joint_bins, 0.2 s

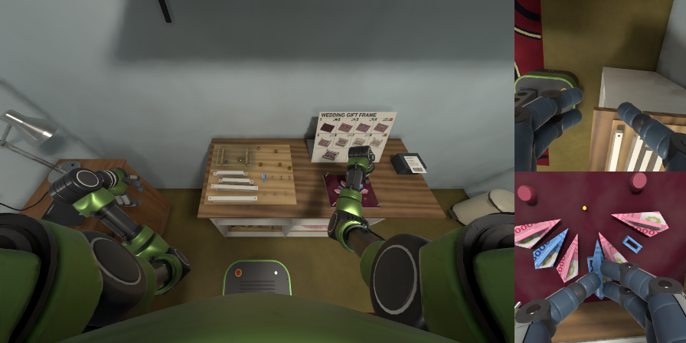R joints 25 23 73 -36 -79 -112, 574 -511 872, 0 1 -100, 1 100 1, 0, tips 0 -8 145, 12 9 146, -12 8 147. L joints 47 6 131 30 -104 149, 401 469 1063, 0 0 -100, 100 0 0, 34, tips 0 26 145, 12 -25 146, -12 -25 146. Torso joints 693. Base. Head 0 57. Camera 126 -1 1685, 53 0 -85, 0 -100 0

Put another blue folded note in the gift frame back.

130 130 123 128 131 129 0 128 128 128 128 128 128 128 128 128 128 128 128 128 128 128 70 128 128 128 128 128 128 128 128 128 128 128 128 128 128 128
